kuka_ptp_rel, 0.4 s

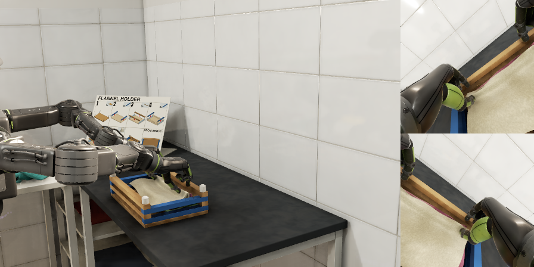R joints 95 65 -105 113 -150 44 -104, 571 -269 82, 39 6 -92, 92 6 40, 11, tips 15 29 124, 15 65 125, 6 44 74, -10 40 66, -22 39 59. L joints 92 9 -102 94 29 -72 95, 574 -80 75, 39 -8 -92, -91 12 -40, 12, tips 15 -27 125, 15 -66 125, 6 -43 74, -10 -41 65, -22 -40 57. Torso joints 308. Base. Camera -43 -1501 549, 47 85 -21, 87 -49 -3

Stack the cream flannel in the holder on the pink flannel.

R: PTP_REL {A1 4.61, A2 1.05, A3 0.87, A4 1.63, A5 6.84, A6 2.29, A7 -4.70}
R: GRIP(10.5)
L: PTP_REL {A1 3.98, A2 0.37, A3 1.28, A4 1.32, A5 4.37, A6 -0.97, A7 -1.35}
L: GRIP(10.0)
L: SET_thumb({thumb_x -0.1, thumb_y -2.9, thumb_z -0.1})
L: SET_ring({ring_x 0.0, ring_y 1.1, ring_z 0.2})
L: SET_little({little_x -0.4, little_y -0.2, little_z 0.9})
SET_torso({t1 -9.3})
